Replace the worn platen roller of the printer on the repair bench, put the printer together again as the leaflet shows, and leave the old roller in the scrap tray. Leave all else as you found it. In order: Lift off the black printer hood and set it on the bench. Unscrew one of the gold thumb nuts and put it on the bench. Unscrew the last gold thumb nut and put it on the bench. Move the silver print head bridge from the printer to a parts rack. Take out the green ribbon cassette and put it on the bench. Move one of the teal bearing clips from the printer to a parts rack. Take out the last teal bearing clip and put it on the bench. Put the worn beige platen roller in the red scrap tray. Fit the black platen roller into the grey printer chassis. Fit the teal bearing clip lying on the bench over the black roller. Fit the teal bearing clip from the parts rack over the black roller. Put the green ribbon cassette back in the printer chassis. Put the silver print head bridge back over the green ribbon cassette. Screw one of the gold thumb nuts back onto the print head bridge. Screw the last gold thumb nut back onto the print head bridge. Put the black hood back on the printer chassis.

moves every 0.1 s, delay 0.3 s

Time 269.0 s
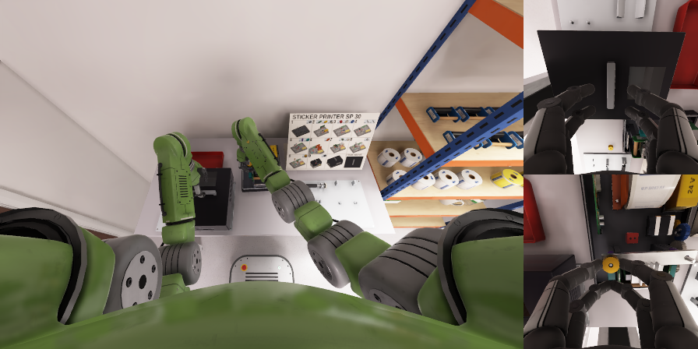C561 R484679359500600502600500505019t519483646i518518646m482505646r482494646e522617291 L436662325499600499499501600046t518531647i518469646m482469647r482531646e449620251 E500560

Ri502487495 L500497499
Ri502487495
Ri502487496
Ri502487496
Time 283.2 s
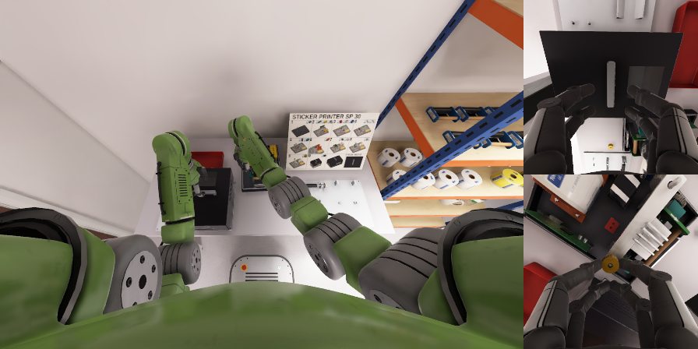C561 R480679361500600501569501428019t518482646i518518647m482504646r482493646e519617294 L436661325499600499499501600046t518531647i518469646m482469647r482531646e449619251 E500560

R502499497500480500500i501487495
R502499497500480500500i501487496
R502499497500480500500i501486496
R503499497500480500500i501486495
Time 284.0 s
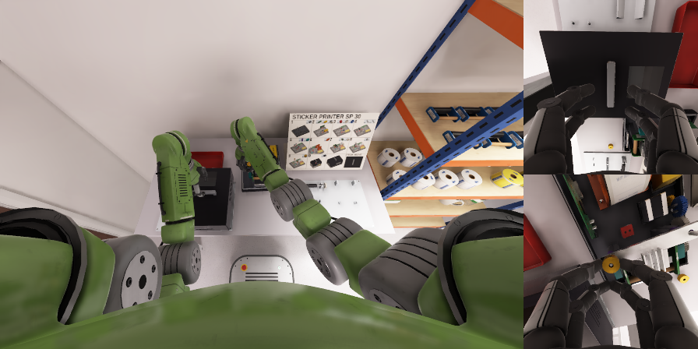C561 R482679359499600501597501476020t518483646i518519647m482504646r482493646e521617292 L436661325499600499499501600046t518531647i518469646m482469647r482531646e449619251 E500560

R501499498
hold
R500500498500500501500
hold
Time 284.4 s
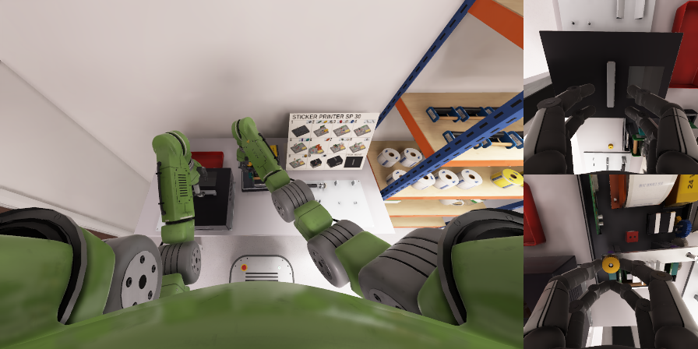C561 R483679359499600501600500503020t519483646i518518647m482504646r482493646e521617292 L436661325499600499499501600046t518531647i518469646m482469647r482531646e449619251 E500560

Ri501485495
R500499498t500503499i501493498m500494498r500506498
Rt500501500i500500501m500499500r500501500
Rt500499500i500501500m500501500r500499500
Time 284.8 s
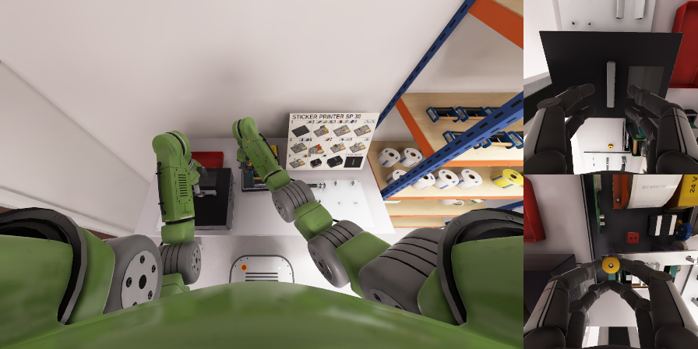C561 R484679359499600501600501505019t519483646i518518647m482504646r482493646e522617292 L436661325499600499499501600046t518531647i518469646m482469647r482531646e449619251 E500560

R500498498t500498500i500501500m500501500r500498500
R500498498500504500500t500497499i500501499m500502499r500498499
R499499499500512500500i500502499m500503499r500497499
R498500499500518500500t500493500i500507499m500512500r500488500
R498499500500520500500t500495501m500516501r500486501
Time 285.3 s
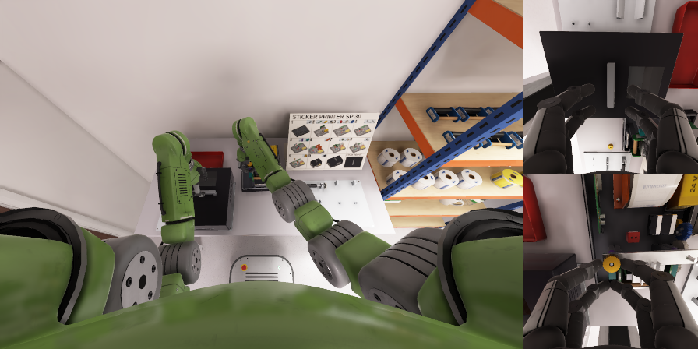C561 R484679359499600501600501504024t519481646i518521647m482506647r482491647e522617292 L436661325499600499499501600046t518531647i518469646m482469647r482531646e449619251 E500560

R498499500500520500500t500497501i500503500
R498499500500520500500t500501500i500499500m500508500
R498499500500520500500i500497500
R498499501500520500500t500501500
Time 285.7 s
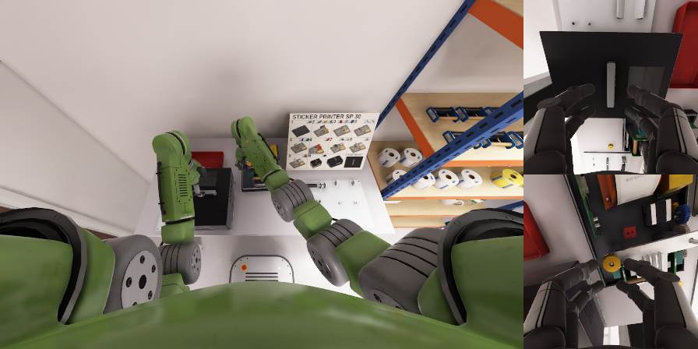C561 R482679359499600501598501480036t519475646i518527646m482518647r482480647e521617292 L436661325499600499499501600046t518531647i518469646m482469647r482531646e449619251 E500560

R498499501500519500500
R499499500500519500500
R499499501500520500500
R499499501500520500500
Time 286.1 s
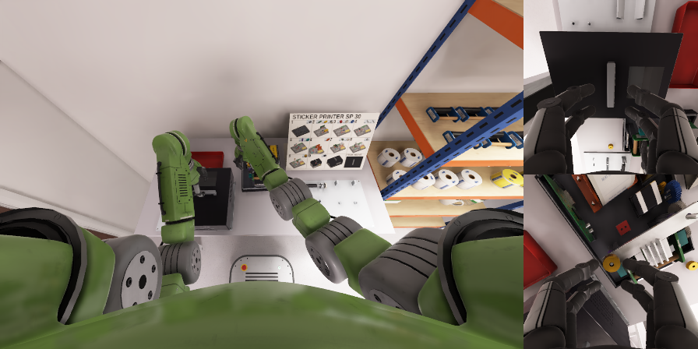C561 R481679360500600501588501453032t519476646i518525646m482523647r482476647e520617293 L436661325499600499499501600046t518531647i518469646m482469647r482531646e449619251 E500560

R498500501500520500500
R498499501500520500500
R499499501500519500500
R500499501500519500500
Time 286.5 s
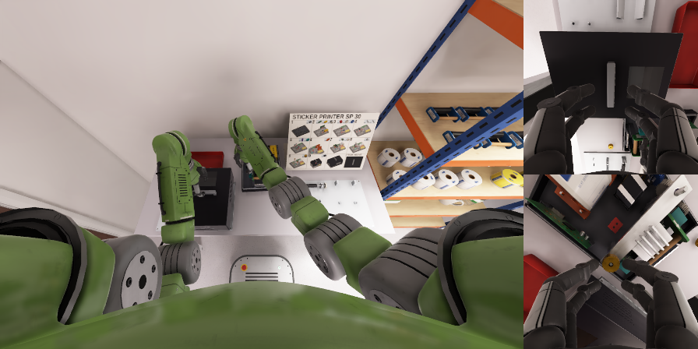C561 R480679360500600501572500430032t519476646i518524646m482524647r482476647e519616294 L436661325499600499499501600046t518531647i518469646m482469647r482531646e449619251 E500560

R500499501501520500500
R499499501500520500500
R499499501500519500500
R500499502500519500500
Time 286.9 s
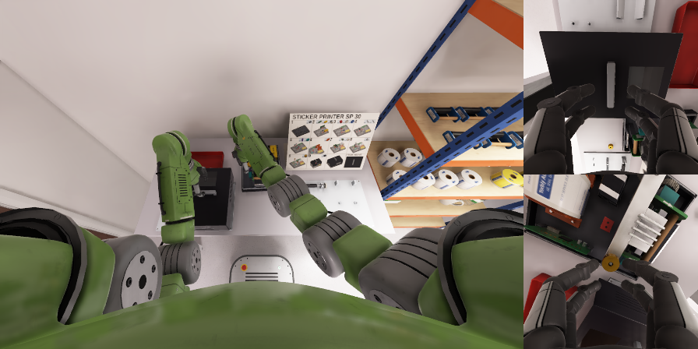C561 R479679362501600501549500413032t519476646i518524646m482524647r482476647e519616295 L436661325499600499499501600046t518531647i518469646m482469647r482531646e449619251 E500560

R501500502500520500500
R501499502500520500500
R501499502500520500500
R501499502501520500500
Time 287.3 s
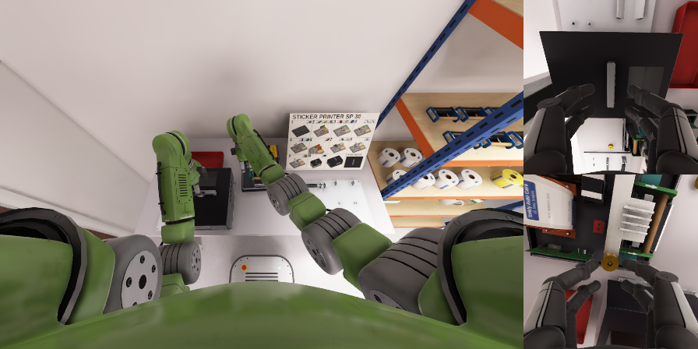C561 R479679363501600500523500403032t519476646i518524646m482524647r482476647e518615296 L436661325499600499499501600046t518531647i518469646m482469647r482531646e449619251 E500560

R501499501501520500500
R501499501500519501500
R501498502500519501500
R502499503500520500500
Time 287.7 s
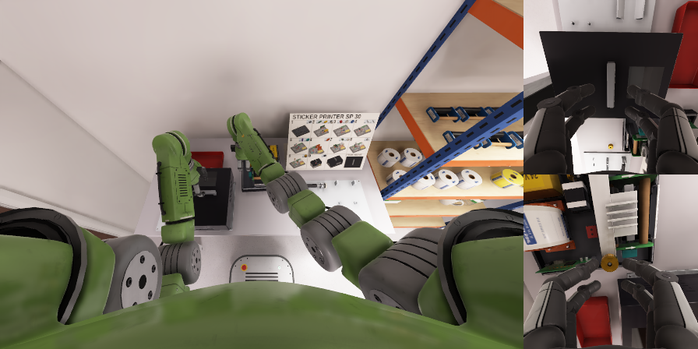C561 R479679364501600500494501400032t519476646i518524646m482524647r482476647e518615297 L436661325499600499499501600046t518531647i518469646m482469647r482531646e449619251 E500560

R502500502500520500500
R503500502500520500500
R503498502500519500500
R503498501500519500500
